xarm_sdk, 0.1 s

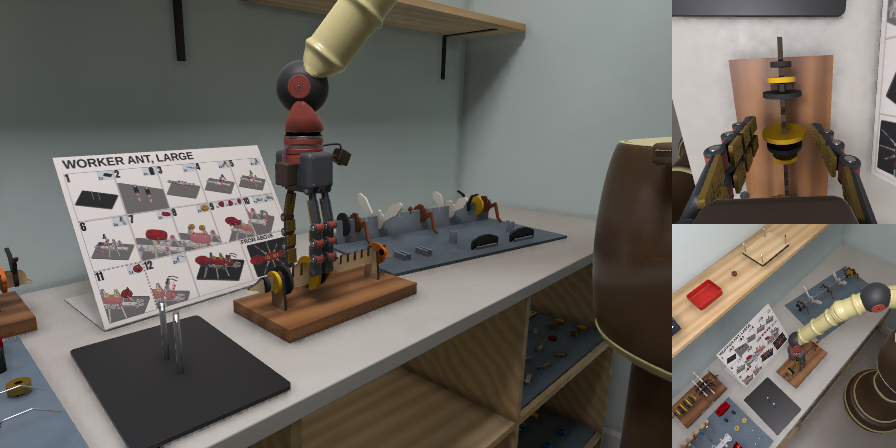R 320 605 98, 0 0 -100, 94 35 0, 70. Base. Camera -431 849 338, 90 -36 -23, -37 -93 0
arm.set_servo_cartesian([320.1, 604.7, 98.2, 179.8, 0.1, 110.4])
arm.set_gripper_position(448)
base.move(0.0, 0.0, 0.0)

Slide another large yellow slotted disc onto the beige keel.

arm.set_servo_cartesian([320.4, 602.8, 128.3, 179.8, 0.1, 110.4])
base.move(0.0, 0.1, 0.0)
